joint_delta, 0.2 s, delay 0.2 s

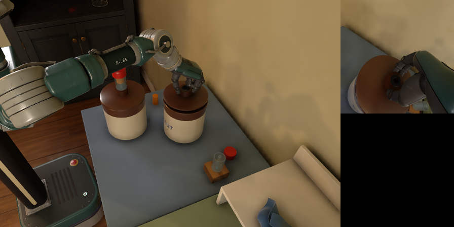R joints -16 133 19 94 111 -53 34, 563 -339 959, 0 0 -100, 98 -18 0, 34, tips 17 22 124, 24 71 125, 6 70 125, -10 43 56, -22 42 51. Torso joints 446. Camera 201 -848 1491, 35 59 -72, 87 -50 1

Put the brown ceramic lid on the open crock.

R509487495510493511507485t499517496i499491498m500491497r500500500l500500500
